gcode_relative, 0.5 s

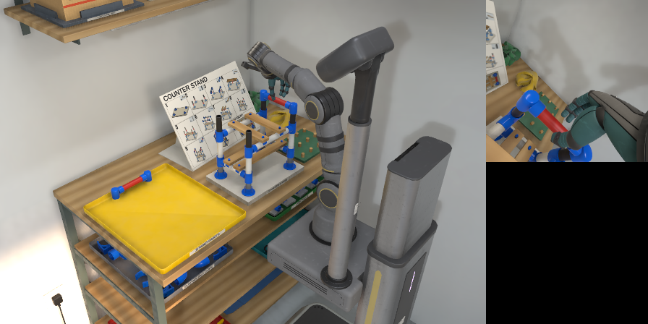R 451 -185 291, 0 -2 -100, -6 -100 2, 29, tips 13 18 105, 17 60 106, 3 60 105. Base. Camera -541 1062 1097, 56 -60 -57, -73 -68 0

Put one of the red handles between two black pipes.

G91 G1 X-0.5 Y-2.2 Z-0.1 A0.7 B0.0 C0.5 S14.2
M100 (thumb) 0.0 9.2 0.0
M100 (index) 0.0 -8.3 0.1
M100 (middle) 0.0 -6.7 0.1
